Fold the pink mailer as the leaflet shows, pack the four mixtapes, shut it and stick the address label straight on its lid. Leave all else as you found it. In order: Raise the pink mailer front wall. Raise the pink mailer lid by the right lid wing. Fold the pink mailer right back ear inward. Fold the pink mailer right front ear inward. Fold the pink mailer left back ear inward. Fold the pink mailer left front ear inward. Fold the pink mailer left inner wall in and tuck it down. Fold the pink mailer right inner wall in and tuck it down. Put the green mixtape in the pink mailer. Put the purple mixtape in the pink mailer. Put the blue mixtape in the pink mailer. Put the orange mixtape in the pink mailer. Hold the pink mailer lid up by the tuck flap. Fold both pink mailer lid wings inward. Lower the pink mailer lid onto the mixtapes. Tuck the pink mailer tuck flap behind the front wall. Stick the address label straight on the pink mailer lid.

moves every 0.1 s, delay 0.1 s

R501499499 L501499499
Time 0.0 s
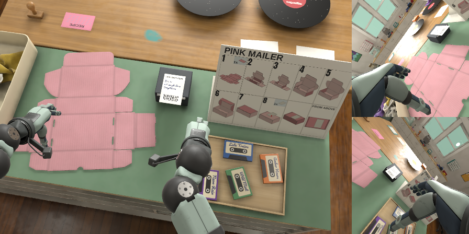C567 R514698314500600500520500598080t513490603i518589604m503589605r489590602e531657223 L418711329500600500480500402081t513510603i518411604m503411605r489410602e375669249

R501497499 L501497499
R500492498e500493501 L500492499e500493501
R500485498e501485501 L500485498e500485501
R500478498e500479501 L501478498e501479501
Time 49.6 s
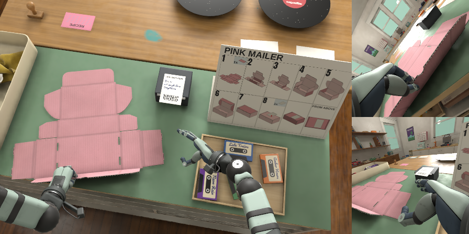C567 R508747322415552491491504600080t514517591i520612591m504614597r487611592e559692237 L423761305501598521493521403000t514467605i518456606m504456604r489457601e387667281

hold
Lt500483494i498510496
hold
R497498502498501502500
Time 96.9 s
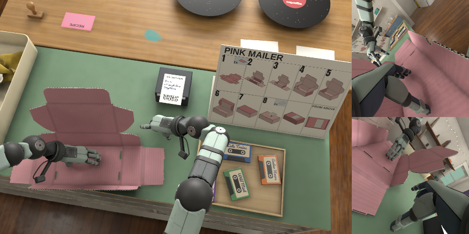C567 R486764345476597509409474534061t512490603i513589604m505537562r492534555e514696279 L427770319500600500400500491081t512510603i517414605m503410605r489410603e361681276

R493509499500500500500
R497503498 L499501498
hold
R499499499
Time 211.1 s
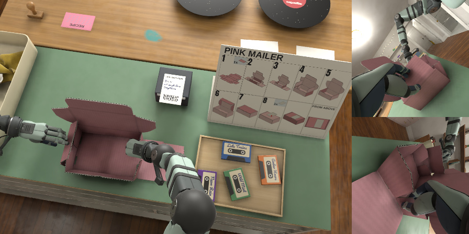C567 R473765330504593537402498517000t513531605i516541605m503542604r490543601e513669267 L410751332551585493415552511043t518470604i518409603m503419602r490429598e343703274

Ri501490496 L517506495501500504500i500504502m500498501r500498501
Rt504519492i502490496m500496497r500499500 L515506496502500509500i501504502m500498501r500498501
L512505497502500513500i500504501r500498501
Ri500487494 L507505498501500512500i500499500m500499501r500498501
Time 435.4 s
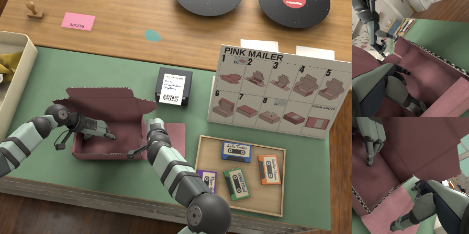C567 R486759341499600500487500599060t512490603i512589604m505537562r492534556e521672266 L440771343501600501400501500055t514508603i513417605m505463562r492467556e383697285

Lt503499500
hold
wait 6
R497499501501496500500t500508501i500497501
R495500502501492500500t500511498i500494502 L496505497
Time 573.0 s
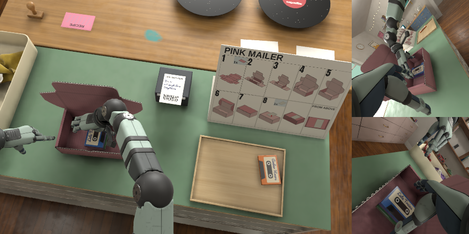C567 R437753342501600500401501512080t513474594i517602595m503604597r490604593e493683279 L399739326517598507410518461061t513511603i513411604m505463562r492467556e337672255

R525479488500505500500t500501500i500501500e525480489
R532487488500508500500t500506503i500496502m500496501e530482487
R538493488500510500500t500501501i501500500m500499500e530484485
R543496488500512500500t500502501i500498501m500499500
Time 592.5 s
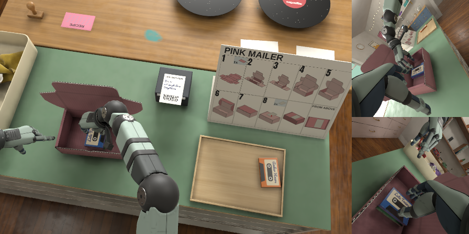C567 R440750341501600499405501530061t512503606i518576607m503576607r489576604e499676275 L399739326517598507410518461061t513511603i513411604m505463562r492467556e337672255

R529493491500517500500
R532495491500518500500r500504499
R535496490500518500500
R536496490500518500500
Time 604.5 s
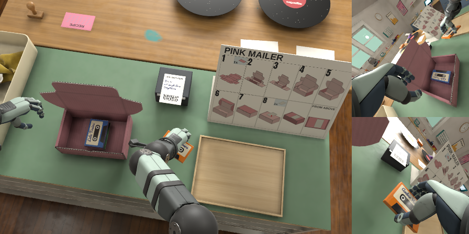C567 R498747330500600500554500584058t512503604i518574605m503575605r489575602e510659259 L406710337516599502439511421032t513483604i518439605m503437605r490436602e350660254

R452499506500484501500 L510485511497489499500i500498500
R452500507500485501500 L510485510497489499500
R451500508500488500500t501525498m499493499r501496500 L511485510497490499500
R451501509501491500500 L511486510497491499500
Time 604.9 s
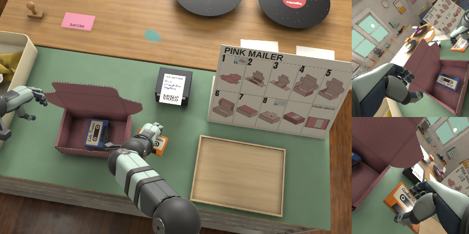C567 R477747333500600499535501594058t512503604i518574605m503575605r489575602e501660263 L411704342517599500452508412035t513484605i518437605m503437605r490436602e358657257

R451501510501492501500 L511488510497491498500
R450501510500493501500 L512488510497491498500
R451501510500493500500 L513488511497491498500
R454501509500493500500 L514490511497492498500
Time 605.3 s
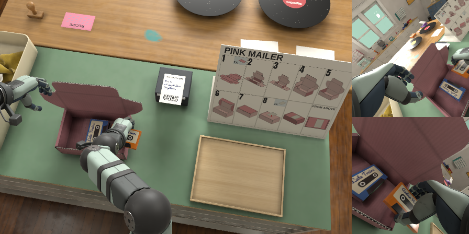C567 R456747338500600499524501597058t512503605i518574605m503574605r490575602e487663267 L415699347520598497465504407035t513484605i518437605m503437605r490436602e367657260

R459502508500492500500 L515492512497492499500
R466502507501493500500 L517494513497491499500
R472504506501494500500 L520496516498491499500
R479507506500496501500 L522498518499491499500
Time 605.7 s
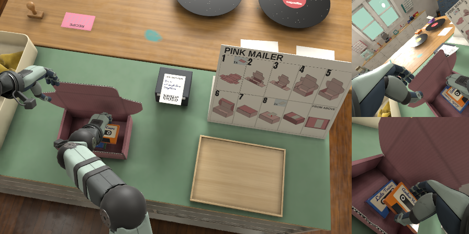C567 R441749342500600500514500599058t512503605i518574605m503574605r490575602e476668269 L422696354523597495477501403035t513484605i518437605m503437605r490436602e380659265

R485515505500498501500 L524500520499492499500
R490521504 L525503518500492500500
R495520503 L520506510
R499516501 L513508501501497500500
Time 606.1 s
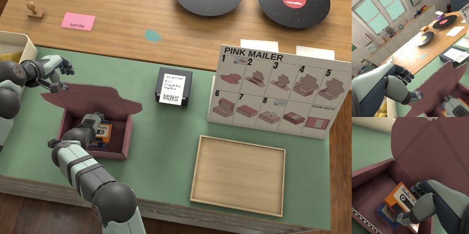C567 R436757344499600499512501599058t512503605i518574605m503574605r490575602e471674272 L432698361523597497487500401035t513484605i518437605m503437605r490436602e395667271

R499512499 L505507497
R499508498 L502506497
R500504499 L501504498
hold
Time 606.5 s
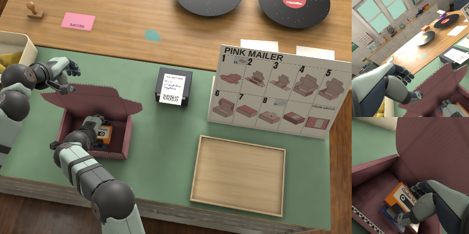C567 R435761344499600500512501599058t512503605i518574605m503574605r490575602e471677273 L434701361524597498488501401035t513484605i518437605m503437605r490436602e394667270

hold
hold
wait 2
L499499498
R501499499 L499500498
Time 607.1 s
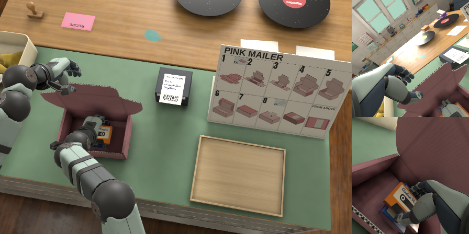C567 R435761344499600500513500599058t512503605i518574605m503574605r490575602e471677274 L434701361524597498488500401035t513484605i518437605m503437605r490436602e394667270

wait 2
L500499498
hold
Rt501524498i500489500m501493499r500497500
Rt501516500i500495501m501497500r500498500
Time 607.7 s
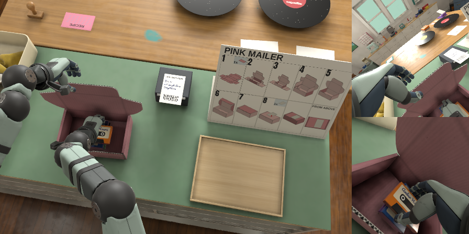C567 R435761344499600500513501599058t512503605i518574605m503574605r490575602e471677274 L434701361524597498488500401035t513484605i518437605m503437605r490436602e394666270

Rt500503502i500502502m501504501r500502500
Rt500492500i500512500m500508500r500509501
Rt500490499i500513498m500508500r500513500
Rt500487498m500511500r500509500
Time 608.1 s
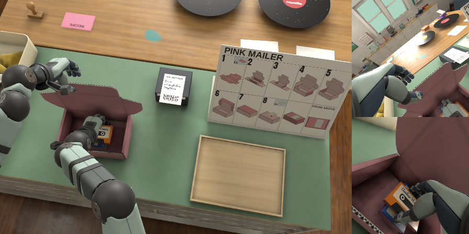C567 R435761344499600500513501599073t513498605i518585606m503581606r490583603e471677274 L434701361524597498488500401035t513484605i518437605m503437605r490436602e394666270

Rm500508500r500507499
hold
Ri500504499
hold
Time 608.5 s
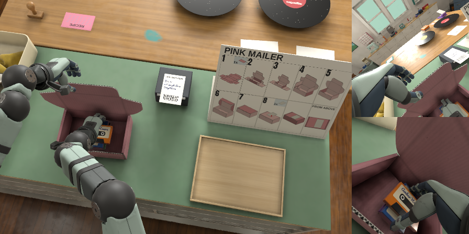C567 R435761344499600500513501599080t513490603i518586605m503589606r489590602e471677274 L434701361524597498488500401035t513484605i518437605m503437605r490436602e394666270

hold
hold
hold
R501494498t500508502i500496501m500497500r500496500 L499500499
R501487497500499500500t500512502i500493501m500493500r500493500 L499500500
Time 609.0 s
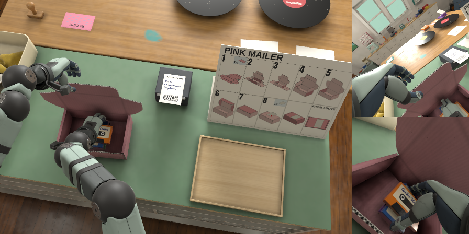C567 R436760344499600500513501599080t513491603i518587605m503589606r489589602e471676273 L434701361524597498488500401035t513484605i518437605m503437605r490436602e394666270

R504479496501499503500t500514501i500491501m500490500r500490500 L499500500
R509474495501499507500t500511500i500493499m500489500r500490500 L500501499
R519472494501500511500t500509499m500489499r500489500 L501502499
R527474493501500514500t500509500m500489500r500489500e553485495 L502503498
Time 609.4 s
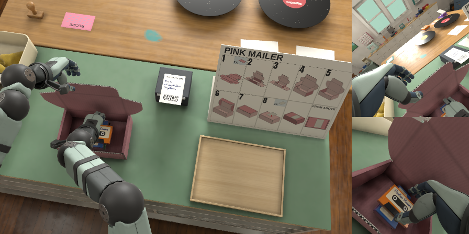C567 R439750343490600501511500599056t513506605i517575606m503576605r490577602e481669271 L433701362524597498488500401035t513484605i518437605m503437605r490436602e394667271

R533478492502500516500t500506500i500497499m500489500r500489500 L501503498
R537483492502500516500t500505500i500493500m500495500r500495500 L500502498500499500500
R540486494501500517500t500504500i500490500m500495500r500495500 L499502498
R542488495501500517500i500496500m500496500r500496500 L499503498
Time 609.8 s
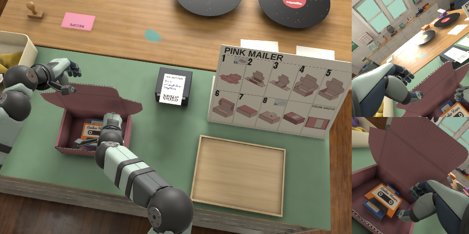C567 R454742340467594503511500599042t513513605i517569606m503567605r490567602e508665266 L433703362524597498489500401035t513484605i518437605m503437605r490436602e393667271

R543489496502500517500i500496500m500497500 L499503499
R540489498502500517500t500502500m500499500 L500504499
R536491500502500517500t500511498i500492499m500497499 L500503499
R532492502502500517500t500501500i500498500m500499500 L499503498
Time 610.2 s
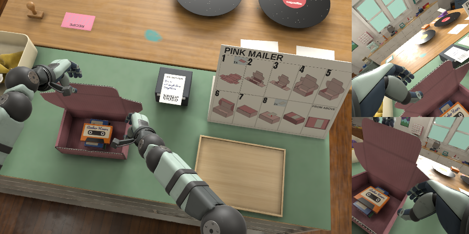C567 R470738340444583506512500599034t513517604i517564605m503563605r490564602e532672257 L434704362524597498489500401035t513484605i518437605m503437605r490436602e393667271

R531492506501500516500 L498504498
R530491510501500516500m500501500 L497505498
R528492515502500517500m500501500 L498506498
R524494518502500517500 L498506499
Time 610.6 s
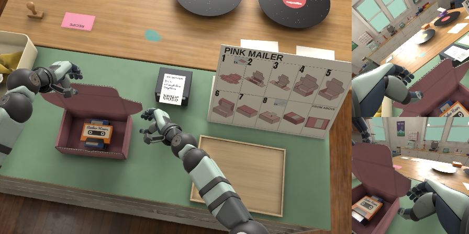C567 R483734344426566508511501599034t513516605i517563605m503563605r490564602e544682252 L433707362524597498489500401035t513484605i518437605m503437605r490436602e392667271

R514494520502500514500 L499506499
R504495521502500511500 L498506498
R497496519501500508500 L498505498
R495497516501500506500 L498504498
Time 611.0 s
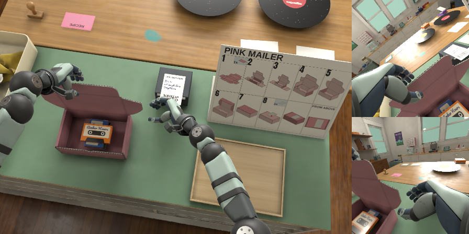C567 R486732353415553509511501599034t513516605i517563605m503563605r490564602e543689257 L433709362524597498489500401035t513484605i518437605m503437605r490436602e390668272

R496498508 L499503497
hold
hold
hold
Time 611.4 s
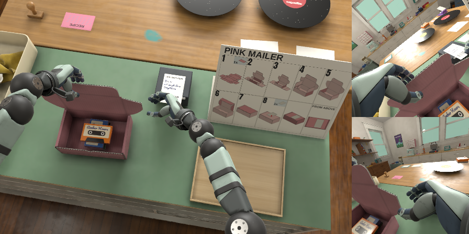C567 R486732355414550509511500599034t513516605i517563605m503563605r490564602e542690258 L434710361524597498489500401035t513484605i518437605m503437605r490436602e390667272

hold
hold
R498499500 L498500499
R497499499
L498499499
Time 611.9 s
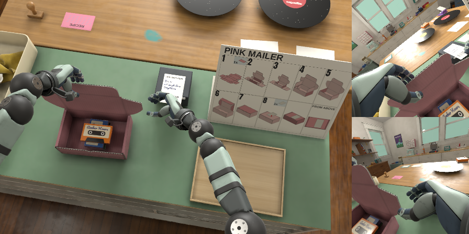C567 R485732356414550509511500599034t513516605i517563605m503563605r490564602e542690259 L433710362524597498489500401035t513484605i518437605m503437605r490436602e390667272

hold
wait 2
Lt500496500i500503500m500503500r500504500
Lt500495500i500505500m500505500r500506500
Lt500495500m500505500
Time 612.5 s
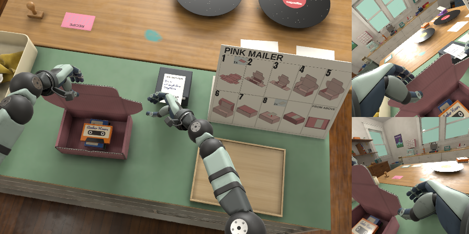C567 R485732356414550509511500599034t513516605i517563605m503563605r490564602e542690259 L433710362524597498489500401030t513482605i518439605m503439605r490440602e390668272

R499499499 Lt500496500i500504500m500505500r500506500
Lt500496500i500505500m500505500r500506500
Lt500496500m500505500r500506500
Lt500496500i500505500m500505500r500506500
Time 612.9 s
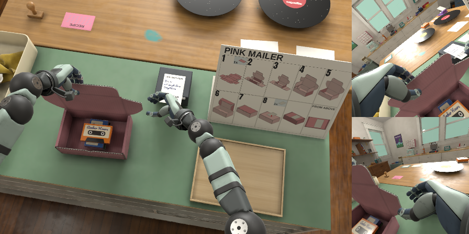C567 R485732356414550509511500599034t513516605i517563605m503563605r490564602e542690259 L433710362524597498489500401019t513477605i518445605m503446605r490447603e390668272

Lt500496500i500505500m500505500r500506500
Lt500495500i500505500m500505500r500506500
Lt499495500i500505500m500505500r500506500
Lt499495500i500505500m500505500r500506499
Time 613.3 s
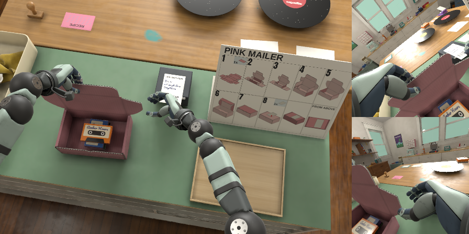C567 R485732356414550509511500599034t513516605i517563605m503563605r490564602e542690259 L433710362524597498489500401008t513472605i518450605m503452605r489454603e390668272

Lt500495500i500505500m500505500
Lt500495500i500505500m500505500
Lt500498500i500503500m500501500r500501500
Lt502485494i499507497m500503498r501503499
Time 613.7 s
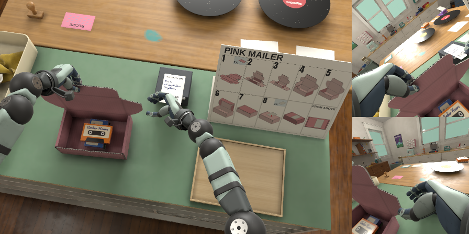C567 R485732356414550509511500599034t513516605i517563605m503563605r490564602e542690259 L433710362524597498489500401001t512469605i518456606m503456606r489456603e390668272

Lt504472485i499514492m501507495r501505498
Lt505465478i499518489m501510493r501507497
Lt505467480
Li500519489m500511494
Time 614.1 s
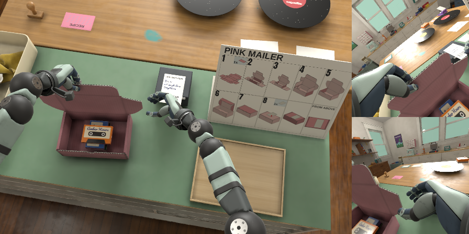C567 R485732356414550509511500599034t513516605i517563605m503563605r490564602e542690259 L433710362524597498489500401000t514465604i517455605m505457604r489458602e390668272

Li499521489
hold
Lm501509495
hold
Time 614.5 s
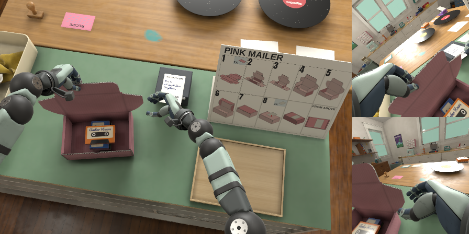C567 R485732356414550509511500599034t513516605i517563605m503563605r490564602e542690259 L433710362524597498489500401000t514466604i518456605m502458604r489459602e390668272

hold
hold
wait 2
L498499496503500500500t502468481
L498499494506500500500
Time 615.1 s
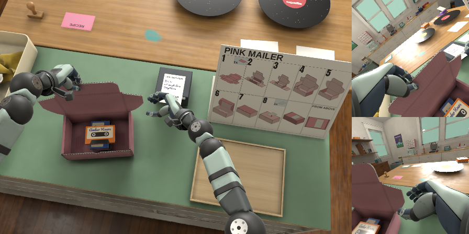C567 R485732356414550509511500599034t513516605i517563605m503563605r490564602e542690259 L433710362524597499489502401000t514466604i518456605m501458604r489459602e389667271

L498500491509500499500
L497502490511500498500
L497502490512500498500e475495495
L498503490512500499500e479497496
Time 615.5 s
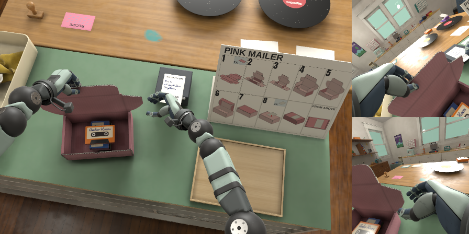C567 R485732355414550509511500599034t513516605i517563605m503563605r490564602e542690259 L433710359526596514489518402000t514465604i518455605m501458604r489460601e379662268

L498504491512500499500
L498506491512500499500
L497507491511500499500
L497508491511500499500t500469481i498522487m503509495
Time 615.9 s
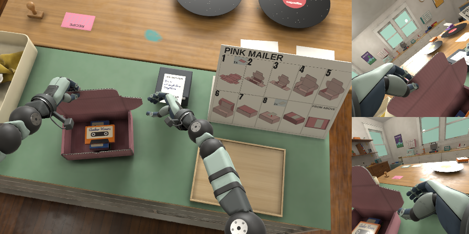C567 R485732355414550509511500599034t513516605i517563605m503563605r490564602e542690259 L433711355528591532489535407000t514465604i518455605m501458604r489460601e371661265

L497510492511500499500
L496511493511500499500
L496512494509500499500
L496512496506499500500t499471483i498524487
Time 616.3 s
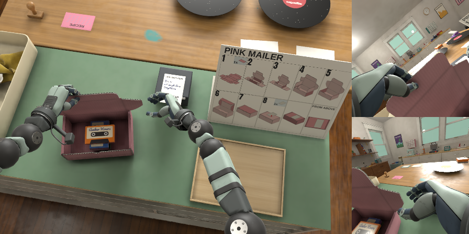C567 R485732355414550509511500599034t513516605i517563605m503563605r490564602e542690259 L433712353530583547490551415000t515464603i518454605m505457605r489459601e367660264

L496512499503499500500
hold
L496511501
hold
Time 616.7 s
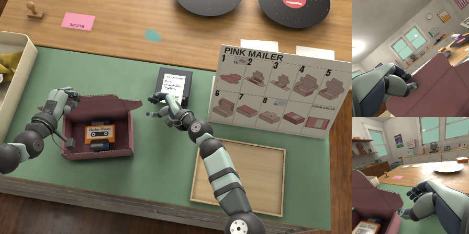C567 R485732355414550509511500599034t513516605i517563605m503563605r490564602e542690259 L433712352530581550491555417000t515463603i518454606m505456605r489459602e367661264

hold
L496511499500500501500t498472484i498525486m499510495r501505498
L496512496503500502500
L496514494505499502500
L496515494507499502500t497473484m501511494
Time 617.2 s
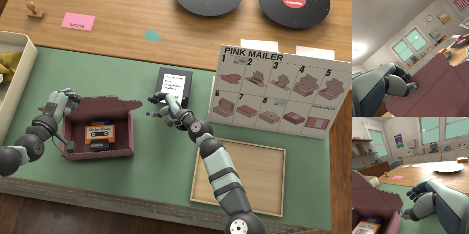C567 R485732355414550509511500599034t513516605i517563605m503563605r490564602e542690259 L433712350530578555490560420000t515463603i517453606m503456605r489459602e366661264

L496516495508499502500
L496516497508499502500t503470481i499522489
L496517499507500502500
L496518499507500502500
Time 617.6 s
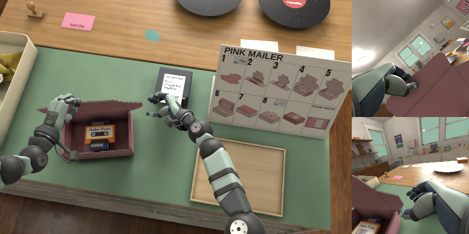C567 R485731355414550509511500599034t513516605i517563605m503563605r490564602e542690259 L433713348529570566490570430000t516462603i517453606m506455605r489459602e366661264

L497518500506499502500
L497518501504499502500
L497517503
L496516504499500501500
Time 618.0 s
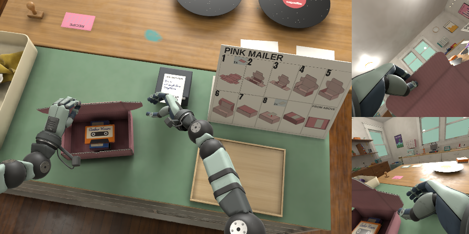C567 R485731355414550509511500599034t513516605i517563605m503563605r490564602e542691259 L433714347528564572490576436000t517460602i517452606m506454605r489458602e367662266

hold
L497515503
L497515503
L497515503499499501500
L498515504501499501500
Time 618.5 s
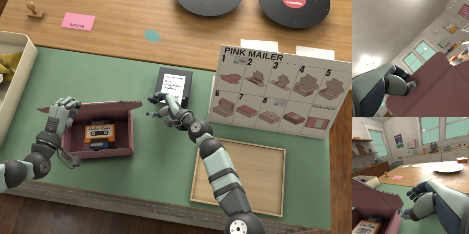C567 R485731355414550509511500599034t513516605i517563605m503563605r490564602e542691259 L433714347529563572490577437000t517460602i517452606m506454605r489458603e367662266

L498516504503500502500
L499516505505500502500
L499516504506500502500
L499516503506499502500
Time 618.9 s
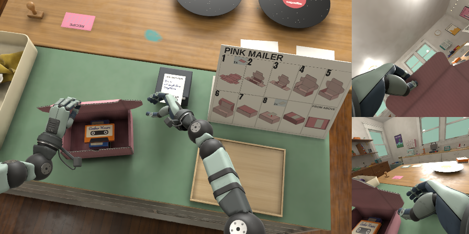C567 R485731355414550509511500599034t513516605i517563605m503563605r490564602e542691259 L433715348528556578489582444000t517460602i517451606m506454606r489457603e371663267

L499516502506500502500e519506509
L499516502506500501500
L499515502505500501500
L499514502504500501500
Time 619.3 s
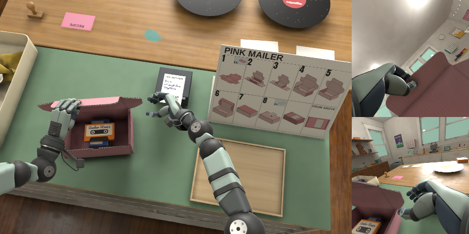C567 R485731355414550509511500599034t513516605i517563605m503563605r490564602e542690259 L433717349527547584489588454000t517460602i517451606m506453606r489457603e379663269

hold
hold
hold
hold
